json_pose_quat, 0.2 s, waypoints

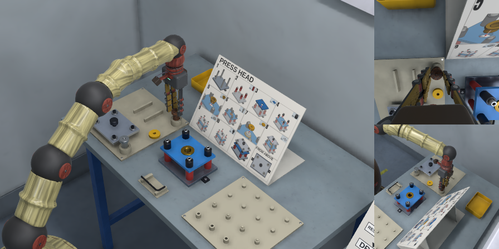R 800 56 75, 0 0 -100, -20 -98 0, 34. Base. Camera -514 -1050 1470, 59 47 -65, 62 -79 -1
{"arm": {"position": [0.800, 0.056, 0.075], "rotation": [0.000, 0.995, -0.102, 0.000], "gripper": 0.034}, "base": [0.000, 0.000, 0.000]}

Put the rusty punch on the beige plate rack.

{"arm": {"position": [0.800, 0.056, 0.073], "rotation": [0.002, 0.995, -0.102, -0.001], "gripper": 0.050}}
